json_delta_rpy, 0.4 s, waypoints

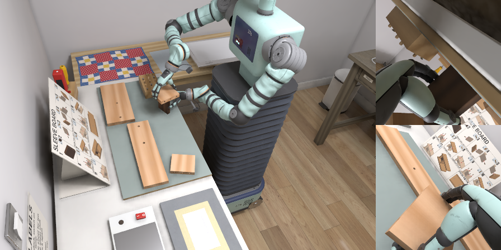R 422 -44 1005, -3 5 -100, 96 26 -2, 81, tips 13 -19 100, 18 90 103, 4 89 106. L 412 -81 917, 92 38 -8, -38 92 1, 64, tips 12 2 104, 17 -74 105, 3 -75 105. Base. Camera 746 980 1867, -29 -65 -70, -93 36 5

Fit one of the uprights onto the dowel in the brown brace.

{"right": {"position": {"x": -4.0, "y": -27.9, "z": 1.7}, "rotation": {"roll": 0.7, "pitch": 0.0, "yaw": 7.4}, "thumb": {"thumb_x": -2.1, "thumb_y": 11.4, "thumb_z": 3.1}, "index": {"index_x": -0.8, "index_y": -16.3, "index_z": 3.7}, "middle": {"middle_x": -0.1, "middle_y": -11.5, "middle_z": 0.6}}, "left": {"position": {"x": -0.1, "y": -0.2, "z": -0.4}, "rotation": {"roll": 0.1, "pitch": 0.0, "yaw": 0.0}, "grip": 0.61, "thumb": {"thumb_x": 1.9, "thumb_y": -38.7, "thumb_z": -4.9}, "index": {"index_x": 0.4, "index_y": 26.1, "index_z": -3.8}, "middle": {"middle_x": 1.1, "middle_y": 14.1, "middle_z": -2.7}}, "base": {"forward": 0.1, "left": 0.0, "turn_left": 0.0}}
